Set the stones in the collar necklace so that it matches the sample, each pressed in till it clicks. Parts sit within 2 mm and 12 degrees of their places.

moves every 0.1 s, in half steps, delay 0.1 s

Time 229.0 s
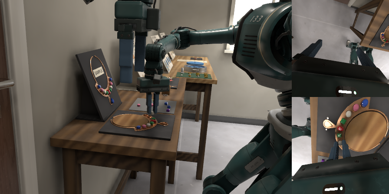C515 R510575481500600499406500467012e541510549 L496521375500600500516500599110e565468346

R501522502
R500520500
R500514500
R500510500
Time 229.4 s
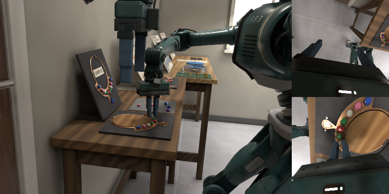C515 R510578481500600499406500467012e541512549 L496521375500600500516500599110e565468346

R500510500
R500510500
R500512500
R500514500
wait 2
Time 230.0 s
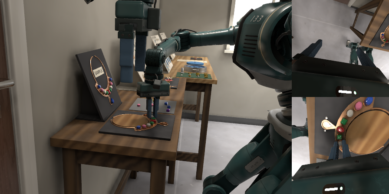C515 R510579481500600499406500467012e541512549 L496521375500600500516500599110e565468346

R500508500
R500502500
R500498500
R500496500
R500494500
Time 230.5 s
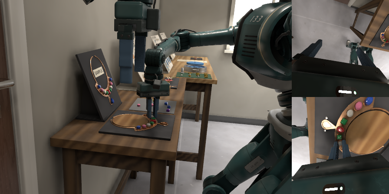C515 R510579481500600499406500467012e541512549 L496521375500600500516500599110e565469346

hold
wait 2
R500502500
R500506500
R500506500
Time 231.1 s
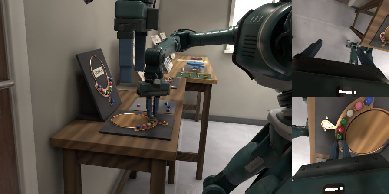C515 R510578481500600500406500467012e541512549 L496521375500600500516500599110e565468346

R500502500500500500514
R500502500500500500509
hold
hold
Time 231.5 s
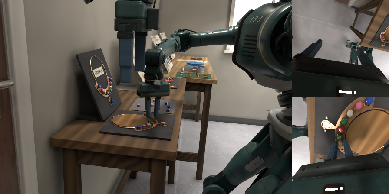C515 R510579481500600500406500467021e541512549 L496521375500600500516500599110e565468346

R500498500
R500490500
R500478502
R498468510
R493464521500496500500
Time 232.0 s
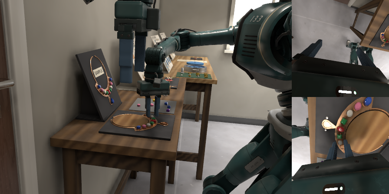C515 R510577481500600499406500467021e541511550 L496521375500600500516500599110e565468346

R488474540500492500500
R480486561500490500500e516484541
R476496580500486500500e524488551
R472500594500484500500e528492554
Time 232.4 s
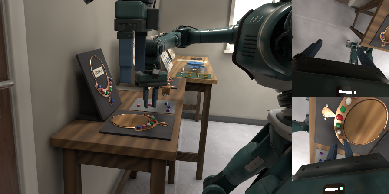C515 R508571489500600499407500462021e543508556 L496521375500600500516499599110e565468346

R468506601500484500500e530496553
R469512599500484500500
R473516590500484500500
R476518579502486500500
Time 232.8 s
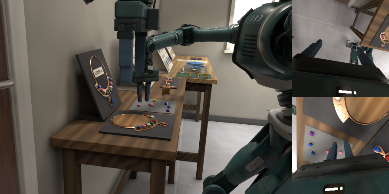C515 R501572510500600499413499451021e550507568 L496521375500600500516499599110e565468346

R481516557502490500500
R489514536500494500500
R494508517
hold
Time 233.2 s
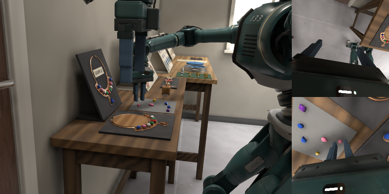C515 R497576524500600499417500444021e554509572 L496521375500600500516500599110e565468346

R500500500
hold
R500502500
R502514500
R502524500
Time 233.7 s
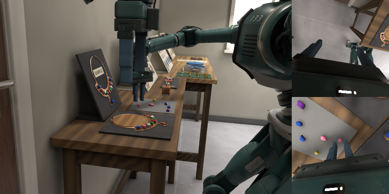C515 R496576524500600500417499444021e554509572 L496521375500600500516500599110e565468346

R502524500
R500516498
R500508498
hold
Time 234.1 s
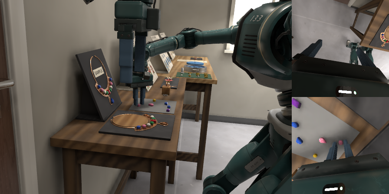C515 R497581524500600500417500444021e554511572 L496521375500600500516500599110e565468346

R500500500
R500500500500500500486
hold
hold
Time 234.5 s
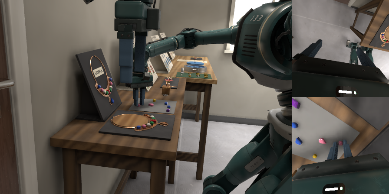C515 R497581524500600500417499444013e554511572 L496521375500600500516500599110e565468346

hold
R500498500
R500490500
R500480500
R502468492
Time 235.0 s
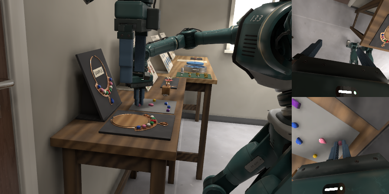C515 R497580524500600500417500444012e554511572 L496521375500600500516500599110e565468346

R505462481e493474496
R509470463e488480489
R514484446
R519490426
